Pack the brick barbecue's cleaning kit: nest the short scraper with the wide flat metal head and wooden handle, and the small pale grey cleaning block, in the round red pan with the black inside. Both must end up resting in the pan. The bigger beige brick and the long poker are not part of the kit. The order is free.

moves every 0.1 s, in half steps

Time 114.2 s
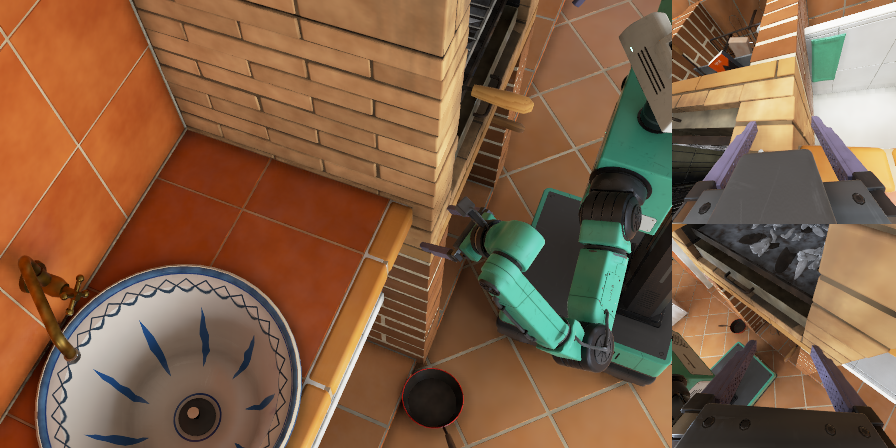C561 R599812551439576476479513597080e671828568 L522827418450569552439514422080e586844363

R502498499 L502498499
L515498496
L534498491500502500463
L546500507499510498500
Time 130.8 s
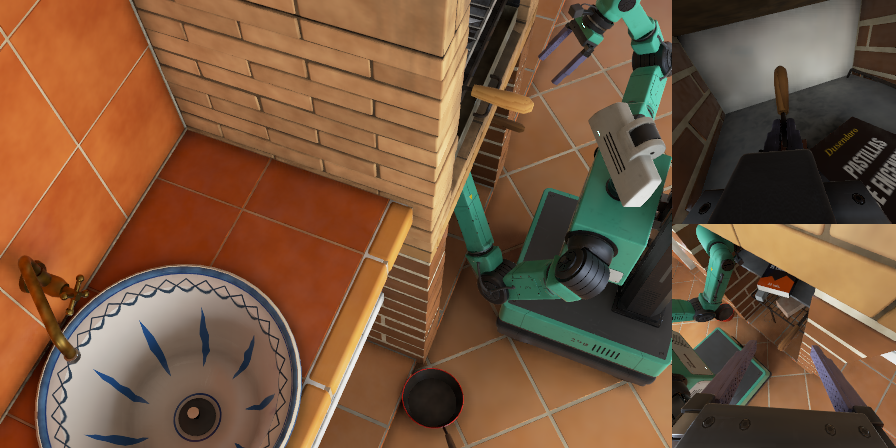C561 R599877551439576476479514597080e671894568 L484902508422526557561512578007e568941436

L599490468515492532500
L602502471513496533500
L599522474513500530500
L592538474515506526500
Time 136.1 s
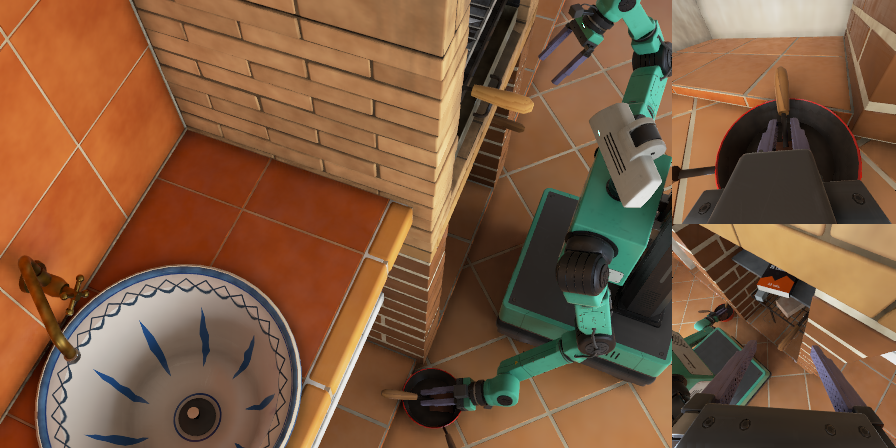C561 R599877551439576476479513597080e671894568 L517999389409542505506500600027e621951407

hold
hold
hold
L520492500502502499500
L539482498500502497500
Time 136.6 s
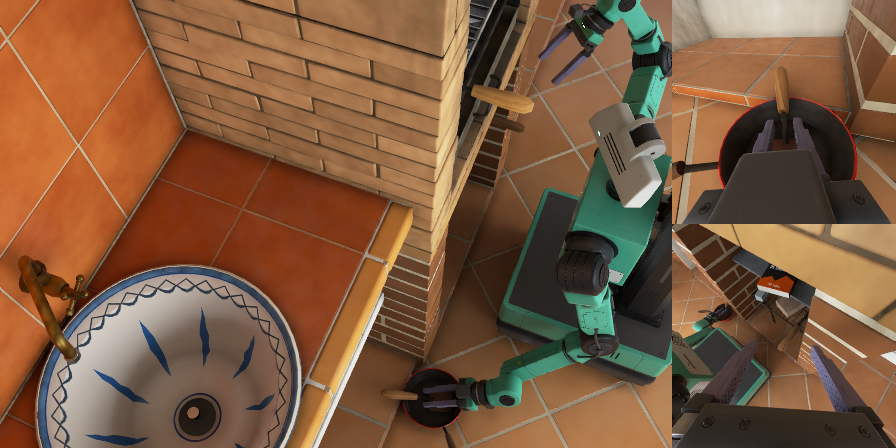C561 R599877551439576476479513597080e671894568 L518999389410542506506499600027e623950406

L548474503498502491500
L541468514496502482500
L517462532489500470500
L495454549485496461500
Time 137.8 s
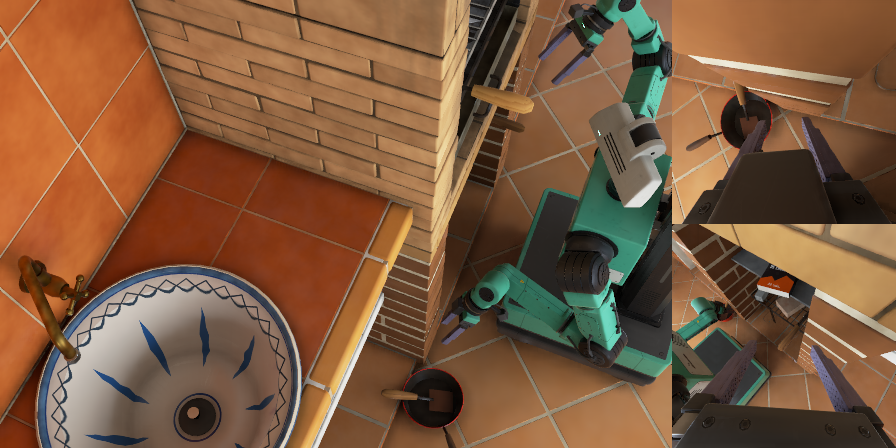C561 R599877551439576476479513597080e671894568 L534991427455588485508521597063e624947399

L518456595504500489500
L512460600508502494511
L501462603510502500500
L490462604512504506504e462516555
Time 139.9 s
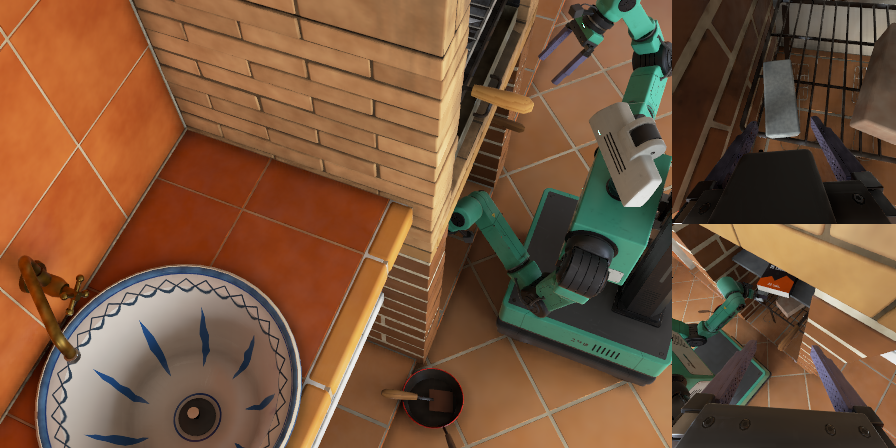C561 R599877551439576476479513597080e671894568 L509968481441581509515500599078e594952434

L451512502
L457512503
L464508503500500503500
L472506504
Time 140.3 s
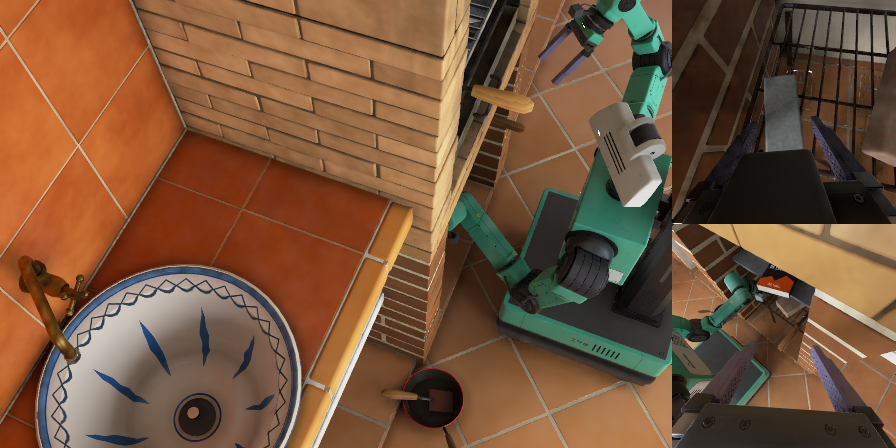C561 R599877551439576476479513597080e671894568 L500970482440580508514500599078e588951435

L480504500
L490500500
L497500500
hold
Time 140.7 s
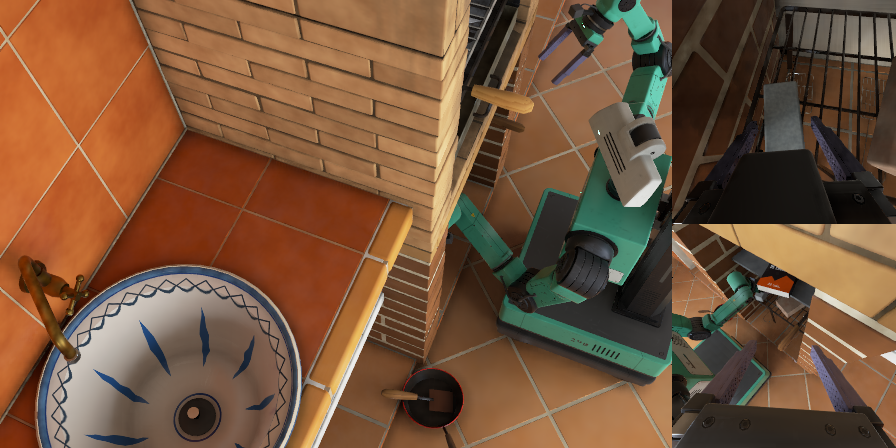C561 R599877551439576476479513597080e671894568 L497971482440580509514500599078e586950436

L500498500500498500460
L502498499500498500460
L502498499500500500460
L500498500500502500460
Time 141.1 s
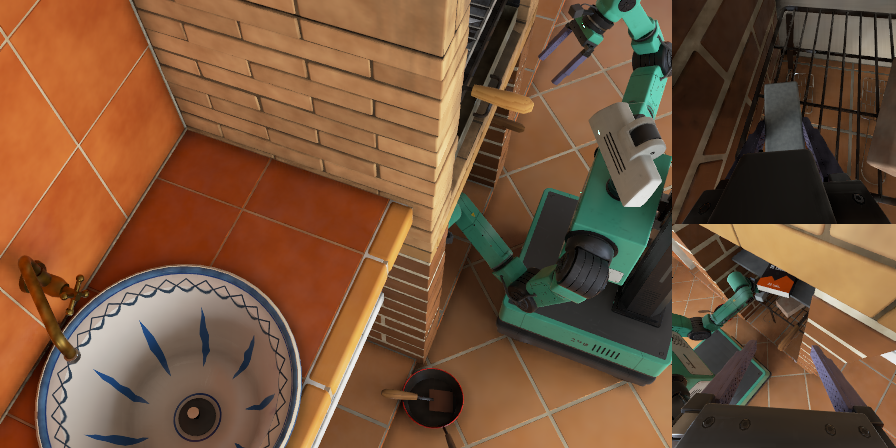C561 R599877551439576476479513597080e671894568 L497971482440580508514500599050e586950436

L500498500500500500490
L500498500500500500490
L500498500500500500490
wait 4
L510482490500498503500
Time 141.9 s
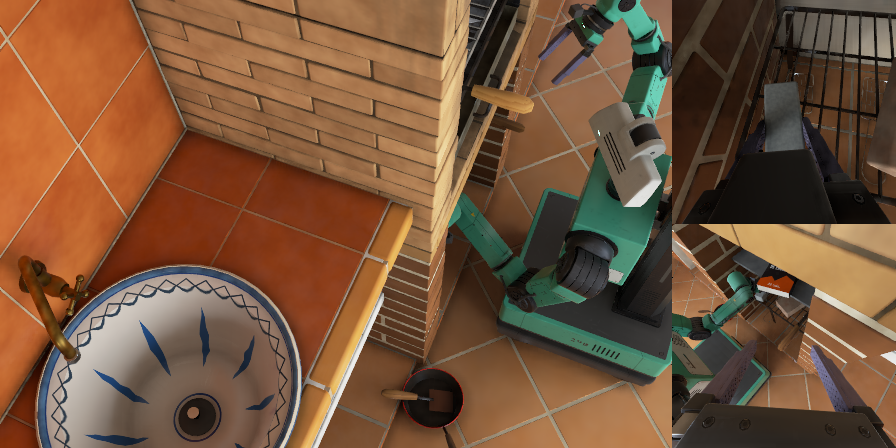C561 R599877551439576476479513597080e671894568 L497971482440580508514501599050e586950436

L521466481498494504500
L539468469492486506500e521510488
L558480457489478509500e538514480
L576490448491472512500e556516474
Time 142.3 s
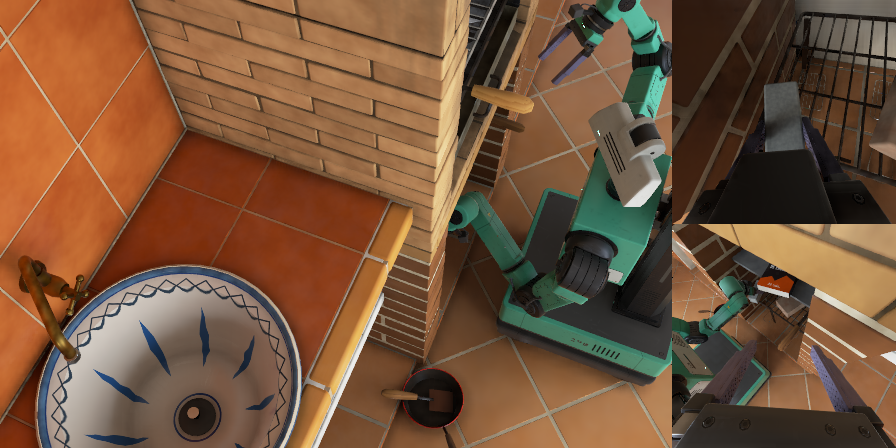C561 R599877551439576476479513597080e671894568 L507965475435576497502506600050e591952433

L588494447493468513500
L595498449497464515500
L598500454502462516500
L601504454508460514500
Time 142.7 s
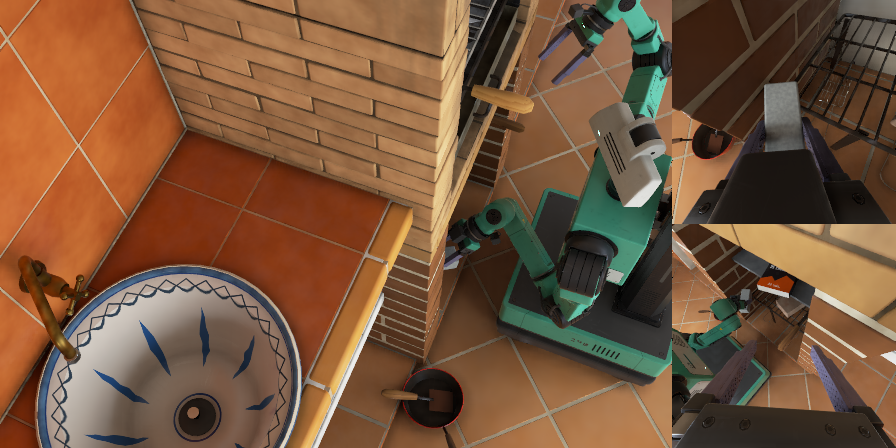C561 R599877551439576476479513597080e671894568 L528965464430568479475504597050e608954426

L598508454515458513500e575492462
L589514451521456514500e570486456
L576520448525456516500e566482454
L557528440527458515500e557478450
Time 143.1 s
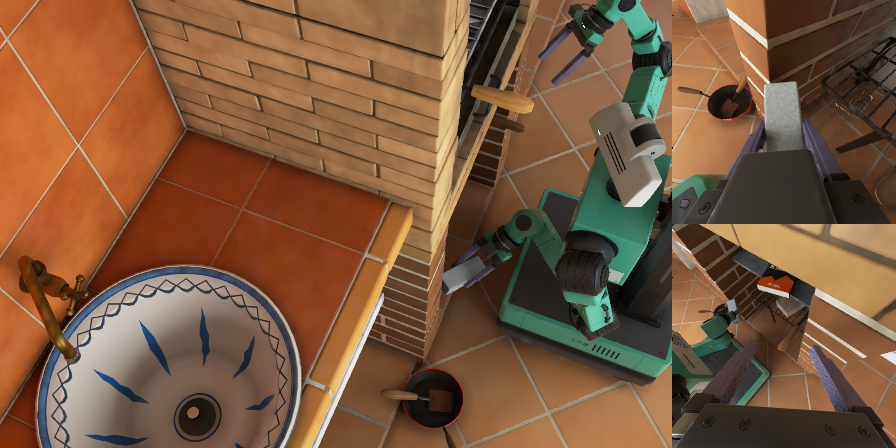C561 R599877551439576476479513597080e671894568 L546969453431566468447484583050e623951416

L537534433528458513500e545476447
L511540420528460513500e532476447
L490544412527464512500e524478446
L476542407523468510500e515480451
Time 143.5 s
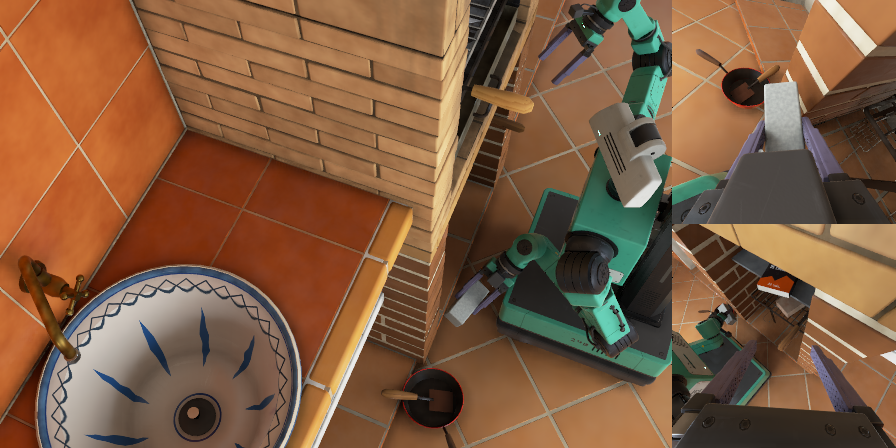C561 R599877551439576476479513597080e671894568 L547976438435566464430466563050e631946404

L469540405519470508500e508480461
L463538404518472506500e504486469
L462536405515474503500e497492477
L464538409513474497500e490500487
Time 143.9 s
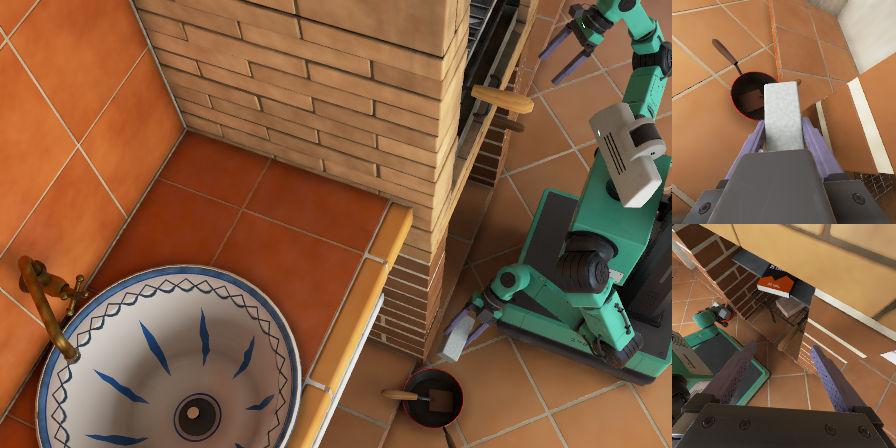C561 R599877551439576476479513597080e671894568 L538986415442570459419455538050e631943397

L466540410514474495500e484506495
L469544415511474494500e477512503
L472544425508474491500e469516506
L476544437505476491500
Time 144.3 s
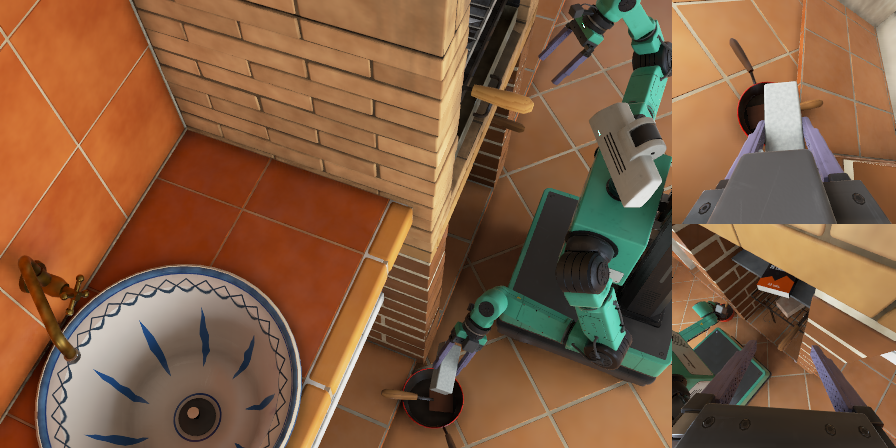C561 R599877551439576476479513597080e671894568 L531996397454576454411458518050e626946397

L479544448503478490500
L485542458499480493500
L487538467498482494500
L489532476496486495500
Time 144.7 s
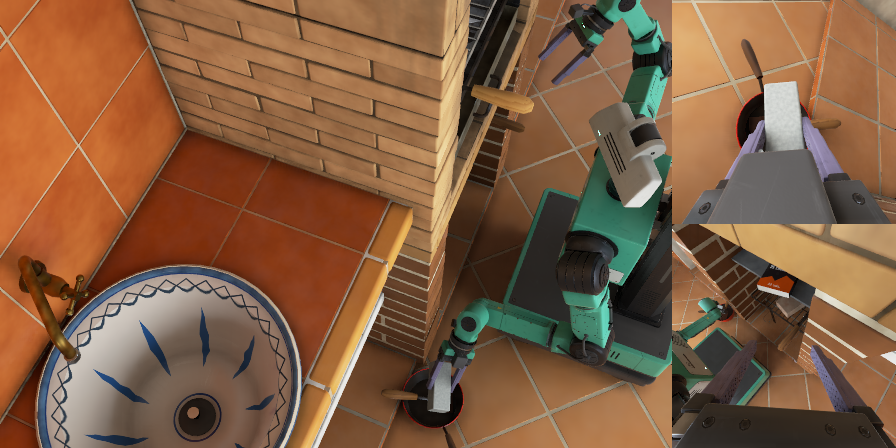C561 R599877551439576476479513597080e671894568 L528999388466578447407463505050e618949400

L493526485498490497500
L497514492
L499502498500498500500
L500498500
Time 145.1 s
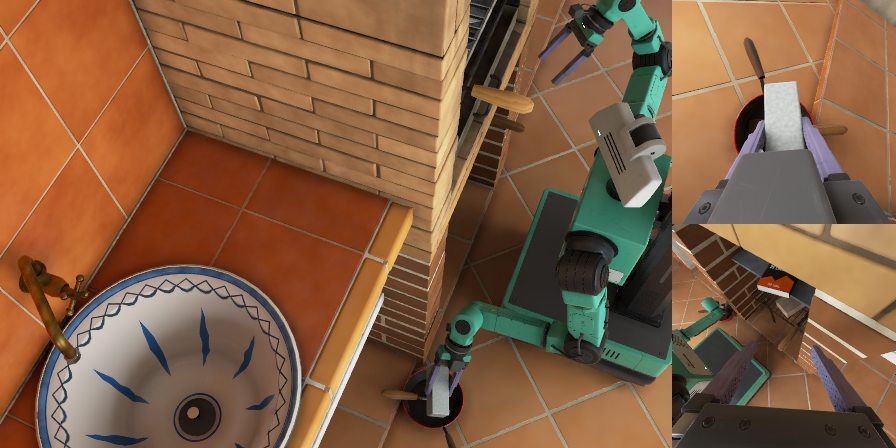C561 R599877551439576476479513597080e671894568 L527999387469578445407463502050e615951402

hold
hold
hold
L500516500
L500536500e492502499
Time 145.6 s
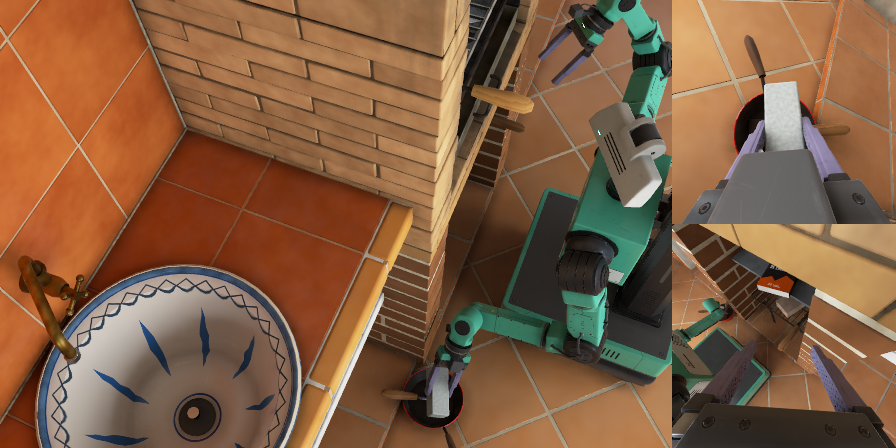C561 R599877551439576476479513597080e671894568 L527999387469578445407464501050e615951402

L500544503497500500500e489504499
L500542503
L498536501
L500530500
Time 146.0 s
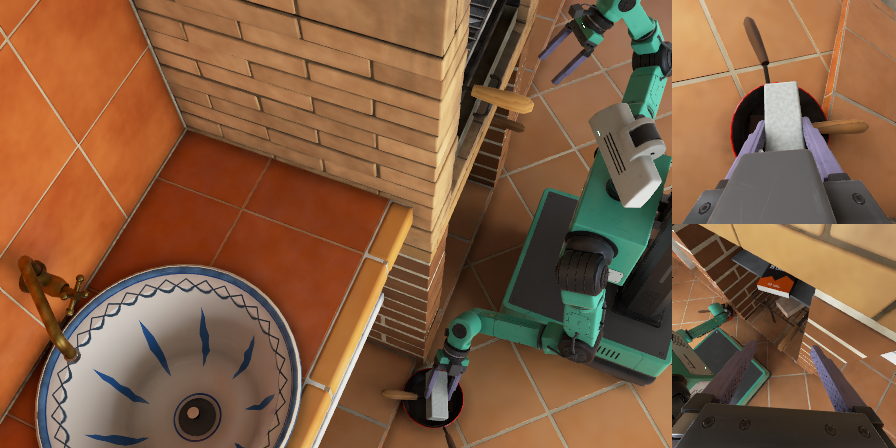C561 R599877551439576476479513597080e671894568 L527999387469577444407464502050e612952403

L500522500
L501516502500500500517
L501508502
L501504502
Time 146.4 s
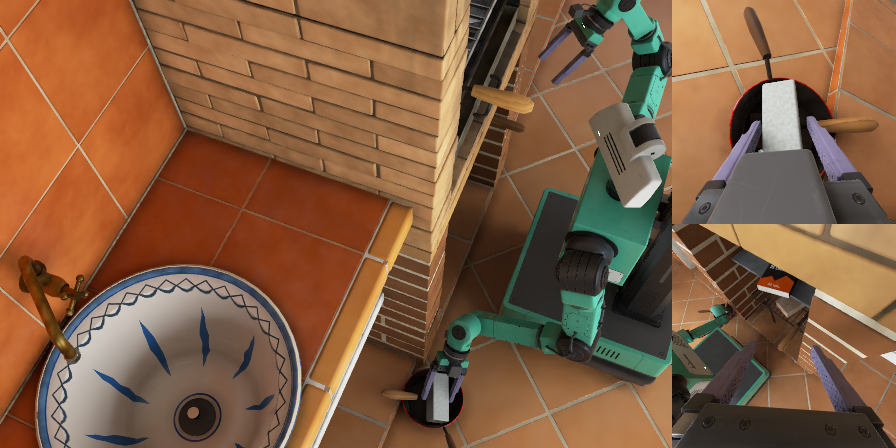C561 R599877551439576476479513597080e671894568 L527999387469577444407464502067e611952404

hold
hold
hold
L500476500
L500452500
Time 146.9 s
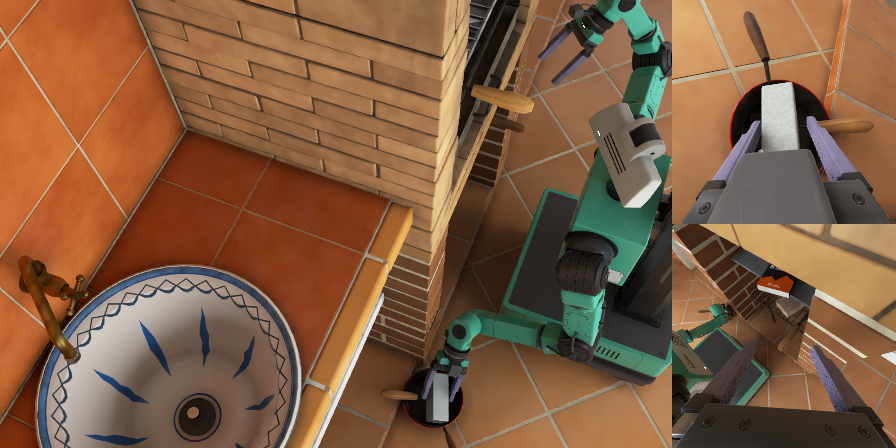C561 R599877551439576476479513597080e671894568 L527999387469577444407464502067e612952404

L500438500
L500434500
L502438499e507494489
L500446500
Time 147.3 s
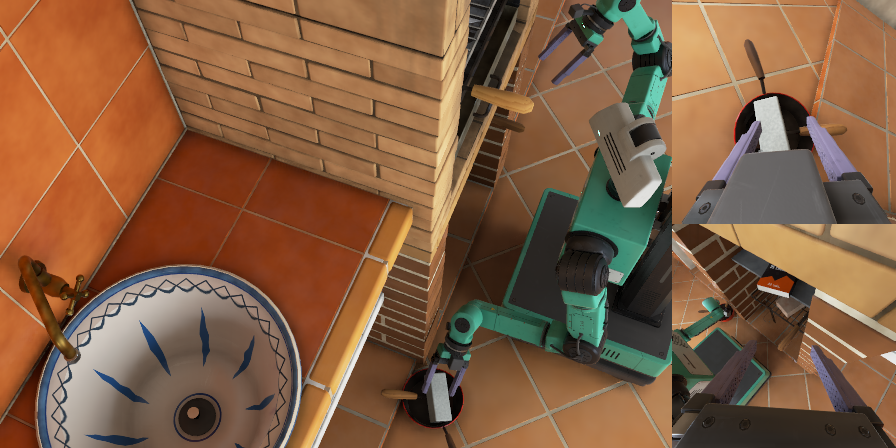C561 R599877551439576476479513597080e671894568 L527999387469577444407464502067e615951402

L499456498
L499466498
L500482500
L500494500
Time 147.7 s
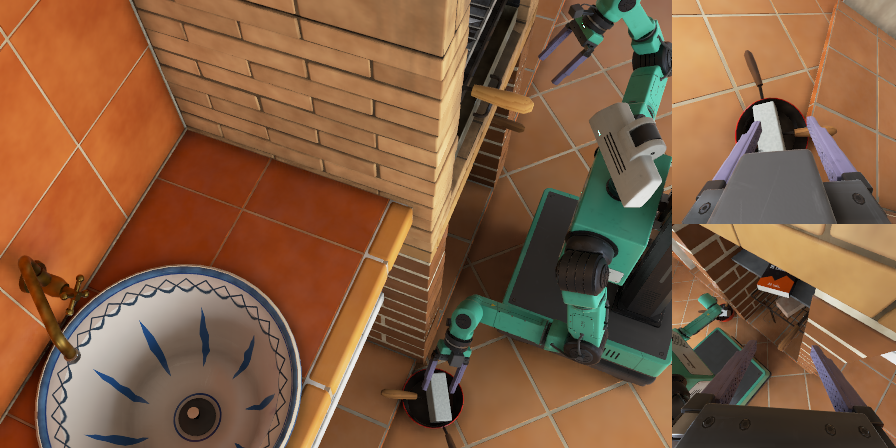C561 R599877551439576476479513597080e671894568 L527999387469577444407464502067e615951402

hold
hold
hold
hold
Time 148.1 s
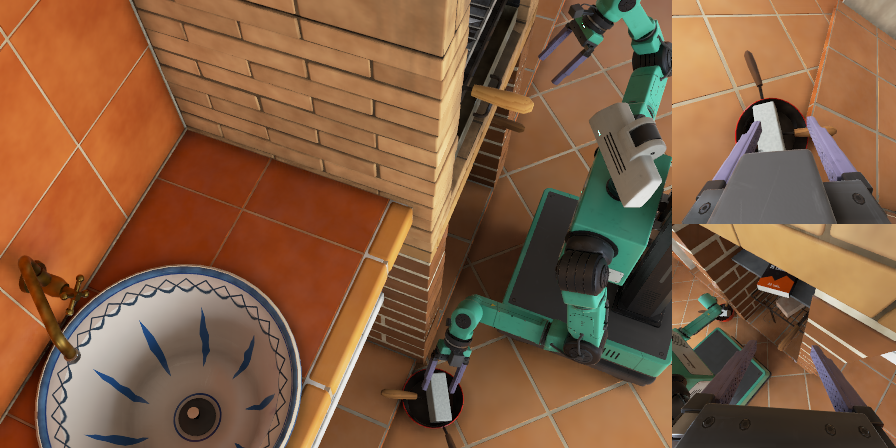C561 R599877551439576476479513597080e671894568 L527999387469577444407464502067e615951402

hold
hold
hold
hold
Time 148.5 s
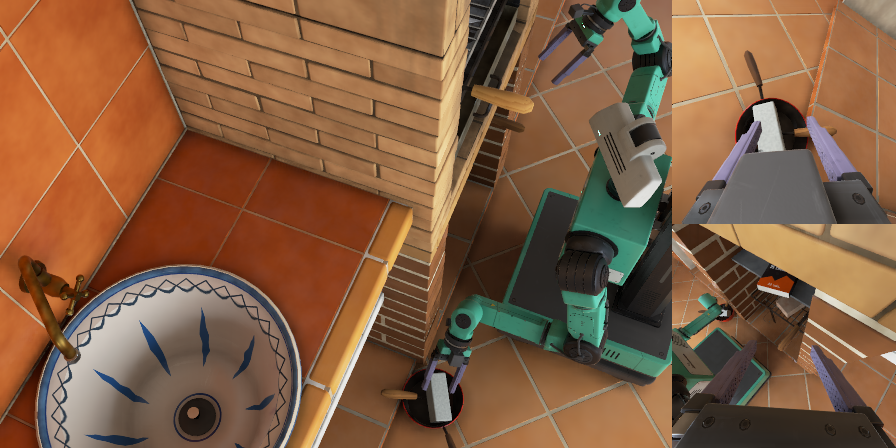C561 R599877551439576476479513597080e671894568 L527999387469577444407464502067e615951402

done
